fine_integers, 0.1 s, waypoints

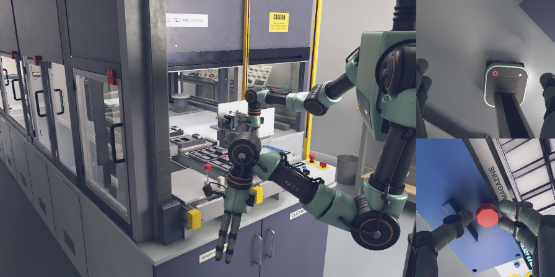R 493 -621 284, 0 0 -100, 48 -88 0, 30, tips 0 -24 146, 12 23 146, -12 23 147. L 428 230 310, 13 1 -99, 2 -100 0, 126, tips 0 75 145, 12 -74 147, -12 -74 147. Base. Camera 278 989 798, 25 -92 -29, -97 -26 0
49339,-62120,28419,-30433,-7789,33,2992,0,-2405,14564,1152,2321,14635,-1151,2274,14677,42815,22987,30995,-31297,-242,-2035,12610,0,7514,14544,1152,-7409,14653,-1152,-7409,14653,0,0,0

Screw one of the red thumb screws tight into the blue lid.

49359,-62107,28412,-26211,-17304,46,2992,0,-2328,14558,1151,2322,14629,-1152,2207,14670,42799,22974,31006,-31299,-243,-2037,12610,0,7515,14544,1152,-7410,14652,-1152,-7410,14652,10,53,-7
